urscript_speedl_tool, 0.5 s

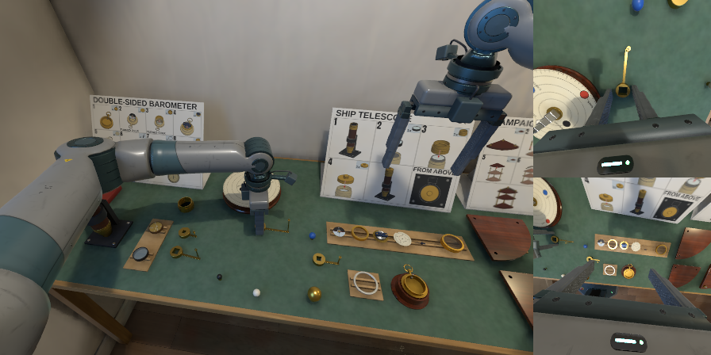R 325 328 401, 0 100 0, 99 0 -17, 128. L -23 611 464, 0 100 0, 6 0 -100, 46. Base. Head 10 42. Camera 632, 0 67 74, 100 0 0

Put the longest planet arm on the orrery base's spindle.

speedl(in_tool([0.000, 0.000, 0.000, 0.00, 0.00, 0.00]), a=5) # right
rq_move(0) # right
speedl(in_tool([0.000, 0.000, 0.009, 0.00, 0.00, 0.00]), a=5) # left
rq_move(163) # left
set_base([0.000, 0.000, 0.000])
set_head([0.00, 0.00])
